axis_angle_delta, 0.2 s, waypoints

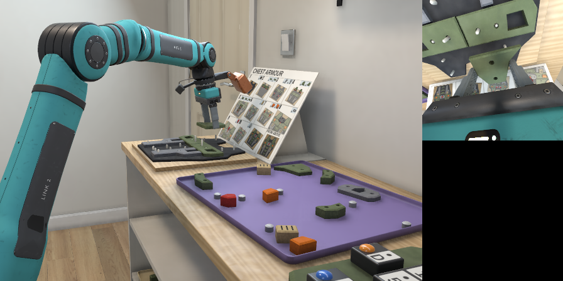R 576 684 89, 17 4 -99, -23 97 0, 66. Base. Camera 372 -739 333, 14 97 -21, 99 -14 0

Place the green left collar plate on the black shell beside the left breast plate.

position: -0.6 3.3 -1.7; rotation: 0.71 0.17 -0.68 0.4; gripper: 5.6
base: 0.0 0.1 0.0
